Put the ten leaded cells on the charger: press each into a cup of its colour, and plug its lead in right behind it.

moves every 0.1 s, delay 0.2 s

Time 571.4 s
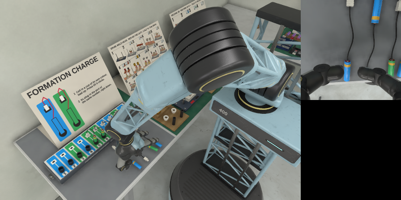C545 R484720382511598513563483576023t500476657i530624657m500522660r470625657e527555335

R500509500t500501500r500499501
R500511500t500503499i500495504m500496498r500495504
R501510500t500502500i500501500m500498500r500500499
R501509500t500501500i500500501m500498500r500499500
R501507500t500500501i500503498m500500501r500503497
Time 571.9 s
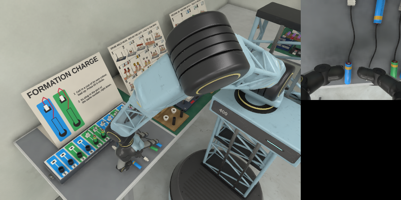C545 R484723382511598513562483576019t500477657i530622659m500520659r470622659e524557335

R500506500m500499500r500501499
R501505500t500502499i500497503m500496498r500498502
R501503500t500501500i500500499m500500501r500501500
Ri500501499m500501501
Ri500502498
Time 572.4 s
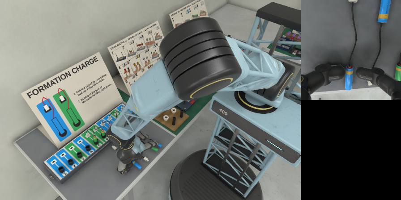C545 R484727382511599513562483576015t500479657i530623658m500517659r470623658e522559335

hold
Rt500501500m500498500
Rt500505500m500495500
hold
Rm500495500
Rt500504500m500495500
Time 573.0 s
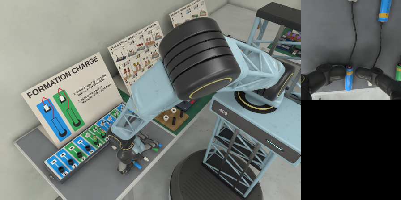C545 R484727382511599513562483576010t500482658i530624657m500515660r470625657e522559335

Rt500499500m500499500
Rt500500499i500498502m500497498r500499501
R500501500t500501498i500493506m500496497r500494505
Rr500491507
Rt500503499i500492506m500496498r500492507
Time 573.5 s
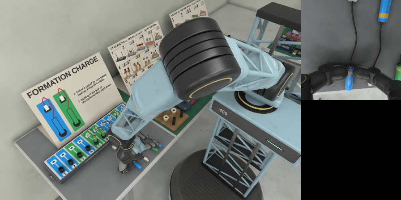C545 R484727382511599513562483576007t500483658i530623659m500513660r470623659e522559335

Ri500492506r500492506
Ri500492506r500492506
Ri500492505
Ri500492505r500495504
R499496500
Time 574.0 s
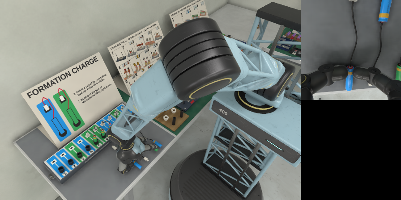C545 R484727382511599513562483576006t500483658i530610668m500513659r470610668e522559335

R499493500i500493504r500498501
R500490500r500502499
R500489500
R499489500i500498501r500499500
R499491500r500499500
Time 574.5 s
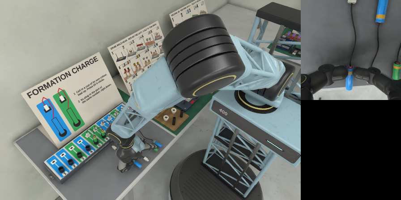C545 R484723382511599513562483576006t500483658i530601673m500513659r470610669e524557335

R500495500
Rr500496502
hold
Rm500496499r500494503
R500499500r500495502
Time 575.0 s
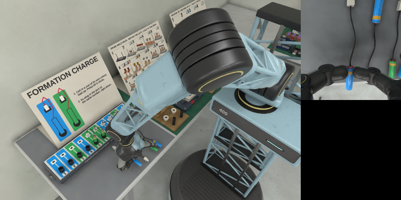C545 R484721382511599513562483576006t500483658i530601673m500513659r470605671e526555335

R499496500500499502500
R497492499501498505500
R495486498502497509500
R493482497503495512500
R492480497504494513500
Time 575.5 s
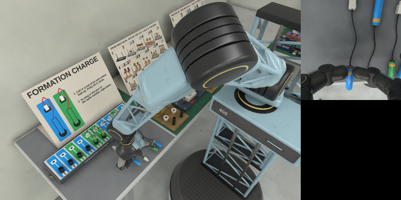C545 R482718382503599515562486578006t500483658i530601673m500513660r470600673e529551336

R492481497504494513500
R492482497505494513500
R492482498506494513500
R491482497506494512500
R489482497506494512500
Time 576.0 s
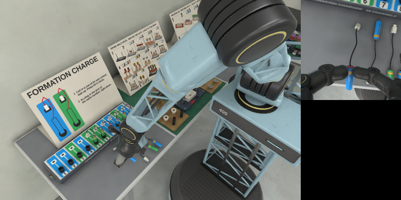C545 R477707380478595522555493584006t500483658i530601674m500513660r470600673e540540338

R487482497507495513500t500504498m500496498
R486482496507495513500
R486483495507495513500
R486484495507496513500
R485484496508497513500
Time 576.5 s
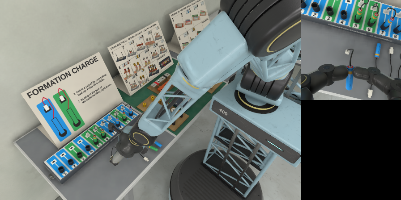C545 R470698379455585529547495588006t500483658i530601674m500513660r470600673e548535337

R485485496509497512500
R484487498509498512500
R483490501509499512500
R484493502510500512500
R485494504511501512500
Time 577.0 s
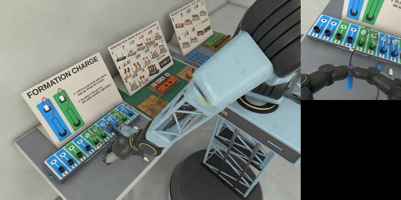C545 R461690378438568538544491589006t500483658i530601674m500513660r470600673e554541326

R485496505511502511500
R485496506511502511500
R485497506510503512500
R485497507509505512500
R483498508508506512500
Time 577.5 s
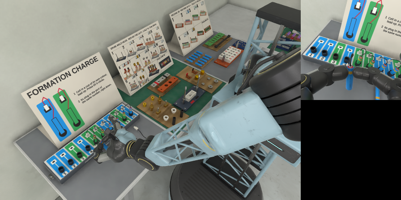C545 R453687381428546551550483585006t500483658i530601674m500513660r470600673e557559309

R483499508508507512500
R483500508507507512500
R484501507505508512500
R484502508504509511500
R484504508504509511500
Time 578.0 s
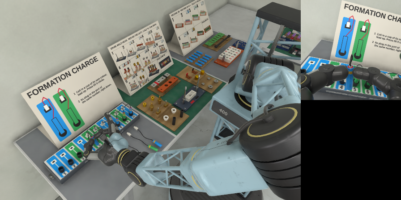C545 R444686385428523565564485576006t500483658i530601674m500513660r470600673e554580300

R486508510504510511500
R487513512503510510500
R487516513503511510500
R487517513502510509500
R490514510501508507500
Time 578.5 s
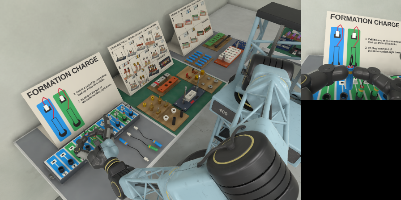C545 R436690391439505579579495561006t500483658i530601674m500513660r470600673e542597300

R494509507501506505500
hold
R499502501
hold
hold
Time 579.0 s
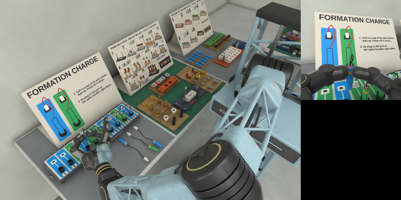C545 R433695395446500584584500554006t500483658i530601674m500513660r470600673e535604303

hold
hold
hold
hold
hold
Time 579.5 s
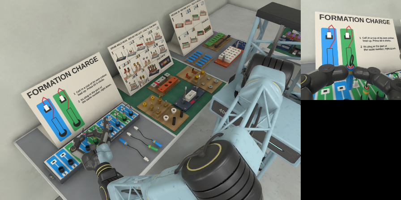C545 R433695395446500584584500554006t500483658i530601674m500513660r470600673e535604303

hold
hold
hold
hold
hold
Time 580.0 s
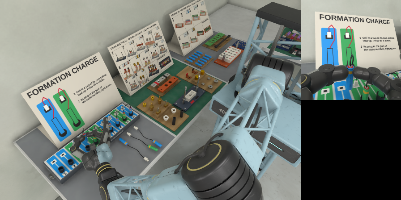C545 R433695395446500584584500554006t500483658i530601674m500513660r470600673e535604303

hold
R500502499
R500505499500499500500
R500509498500497500500
R499511497500497500500
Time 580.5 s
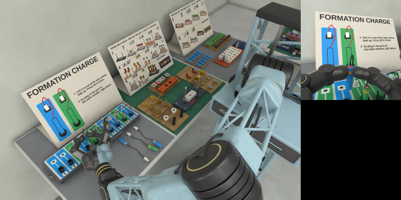C545 R433696394446500584584500554006t500483658i530601674m500513660r470600673e535605302

R499512497500497500500
R499512499
R500511500500499500500
R500510501500499500500
R500508501
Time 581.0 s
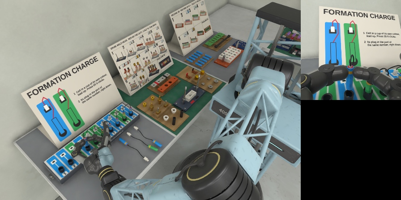C545 R433702393442500582582500558006t500483658i530601674m500513660r470600673e535611301

R500505500
hold
hold
hold
R501501501
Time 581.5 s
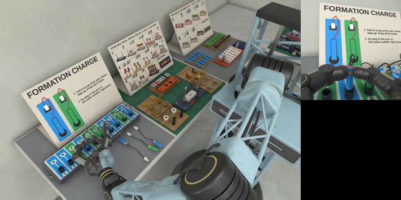C545 R433704393442500581581500558006t500483658i530601674m500513660r470600673e535613301

hold
R500502501
R500502500
R500503500500501500500
R500504500500503500500
R499505500500505500500e492502505
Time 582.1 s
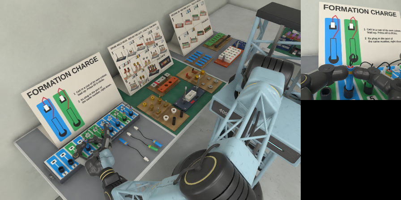C545 R433705393442500581581500558006t500483658i530601674m500513660r470600673e535614301

R498505499500507500500e489501507
R499503500500506500500e491500506
hold
hold
hold
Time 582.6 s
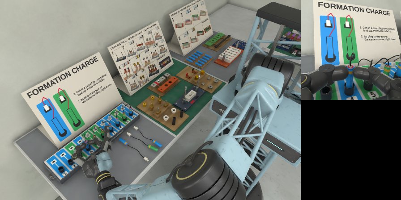C545 R433707394450500586586500550006t500484658i530601674m500513660r470600673e531615304

R500500500
Rt500505497i500502499m500491496r500502499
Rt500509495m500485492r500503499
Rt500513492i500499500m500480487r500500501
Ri500496502r500496502
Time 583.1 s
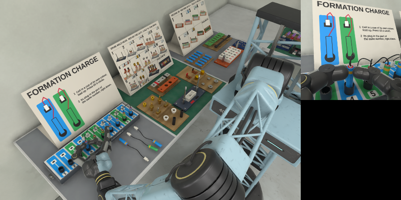C545 R433707393449500586586500551006t500484658i530602673m500513660r470601673e531615304

Ri500495502m500479487r500494503
Ri500496502
Ri500497502r500497501
R500502500
R500503500
R501504500
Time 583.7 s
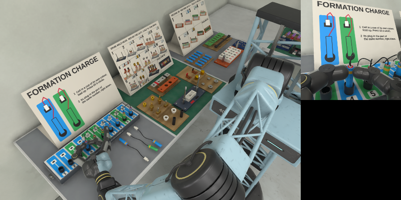C545 R433707393449500586586500551006t500484658i530596676m500513661r470595676e531615304

R501504500
R500503500
R500504500
R500505500
R500505500
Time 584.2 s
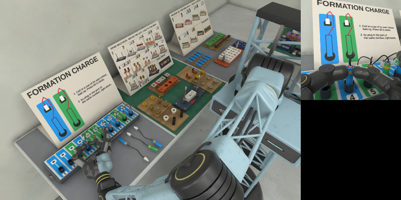C545 R433709393449500586586500551006t500484658i530596676m500513661r470595676e530616304

R500506500
R500505500
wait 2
R500502500
R500501500
R500500500
R500499500
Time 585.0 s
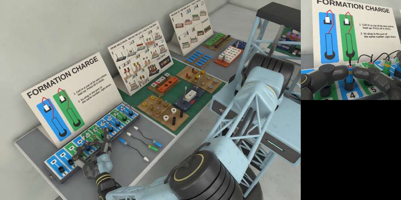C545 R433710393449500586586500551006t500484658i530596676m500513661r470595676e530617304

R500498500
hold
R501497500
hold
hold
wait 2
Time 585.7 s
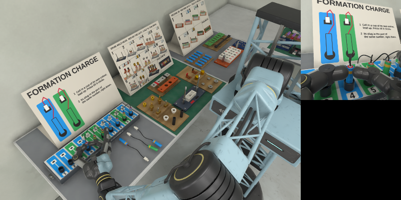C545 R433709393449500586586500551005t500484658i530596676m500513661r470595676e530616304

hold
R500499500
hold
hold
hold
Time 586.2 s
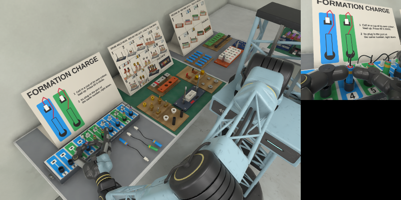C545 R433709393449500586586500551005t500484658i530596676m500513661r470595676e530616304

hold
hold
hold
hold
hold
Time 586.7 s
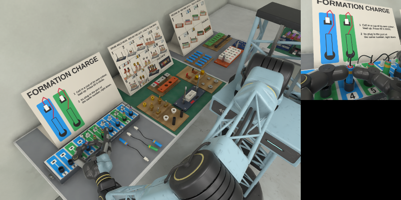C545 R433709393449500586586500551005t500484658i530596676m500513661r470595676e530616304

hold
hold
R500500500
R500501500
R501502500
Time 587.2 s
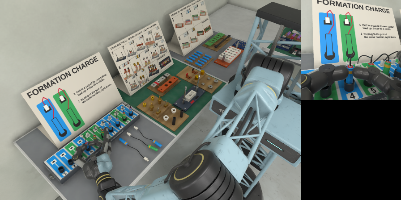C545 R433709393449500586586500551006t500484658i530596676m500513661r470595676e530616304

R501503500
R500504500
R500505500
hold
hold
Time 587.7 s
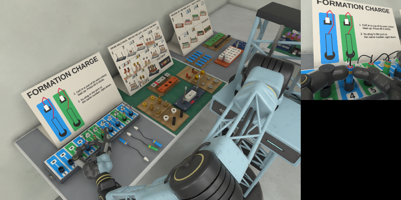C545 R433710394449500586586500551006t500484658i530596676m500513661r470595676e530617304

hold
R501502499
R501501499
R500500500
R500499500
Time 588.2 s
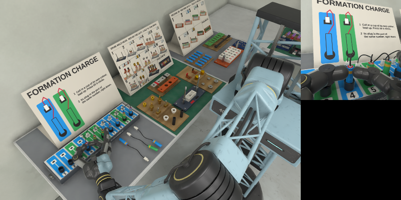C545 R433710393449500586586500551005t500484658i530596676m500513661r470595676e530617304

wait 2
Rt500507496m500489494
Rt500501500m500499500
Rt500499500m500501500
hold
Rt500498500m500502500
Rt500498500m500502500
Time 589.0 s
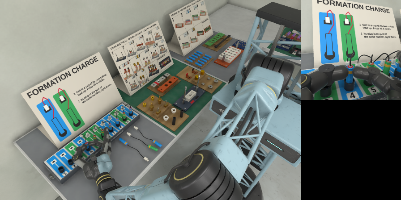C545 R433709393449500586586500551007t500483658i530596676m500513661r470595676e530616304

Rt500495500i500507497m500506500r500507497
Rt500493499i500516491m500508499r500515492
Rt500495499i500517490r500517491
Rt500497500i500514491r500516490
Ri500512491m500501500r500514490
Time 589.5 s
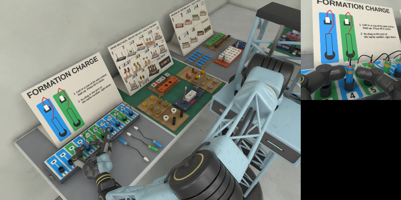C545 R433709393449500586586500551021t500477658i530611668m500521660r470610668e530616304

Ri500509492r500511491
Rr500508493
Ri500508493
Ri500507494
hold
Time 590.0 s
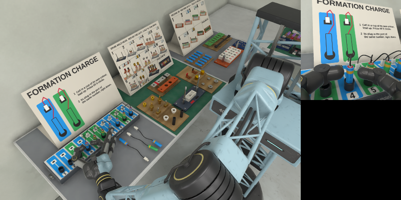C545 R433709393449500586586500551022t500476658i530618663m500522660r470623658e530616304

Ri500503497
Ri500503497
hold
Ri500504496
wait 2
R504496494500499500500
R507491489500498499500i500503497
R508488488500497493500
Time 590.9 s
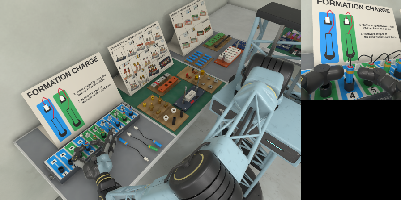C545 R434708392449500586586500551022t500476658i530622660m500522660r470624657e531616304

R506489491500495486500
R503489495500495483500
R502488497500495482500i500505496e504462505
R501487499499494482500
R502485500498494482500i500503497
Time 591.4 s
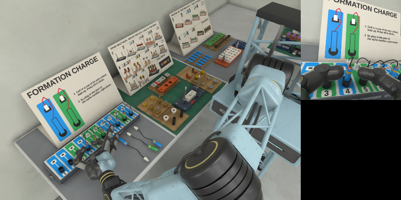C545 R436703388443512582579480558022t500476658i530622660m500522660r470624657e535599304

R502484500498494482500
R501484500497493483500
R500484500497492483500
R499483500497492483500
R499483502497491484500
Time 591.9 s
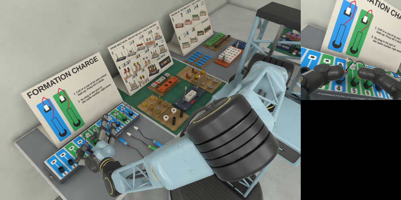C545 R437696388441534573561459568022t500476658i530625657m500522660r470624657e536575312

R500484503497490485500
R501486502497489485500
R501488501497489485500
R500491501498488486500
R500494501499487486500
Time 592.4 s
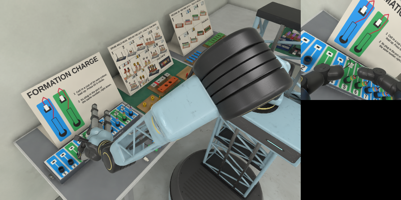C545 R437688388441554560533449579022t500476658i530625657m500522660r470624657e537554326

R499496502499486487500
R498496502499486487500
R498497503500486487500
R497497503500486488500
R496498505500485489500
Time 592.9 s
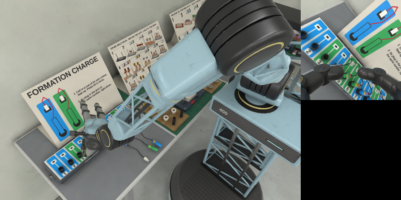C545 R436686389443569544499445584022t500476658i530625657m500522660r470624657e537542337

R495498506500484490500
R495498507501484490500
R494497506501484490500
R493498506501484491500
R493498507501484491500
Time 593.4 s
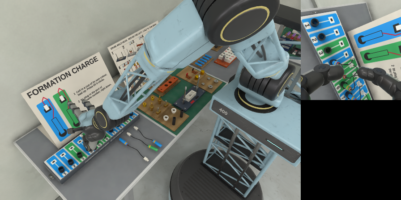C545 R434686391447579530464447577022t500476658i530625657m500522660r470624657e533536349

R493498508501483491500
R494498506501483492500
R493498508501483493500
R493499508502483493500
R494498507502483493500
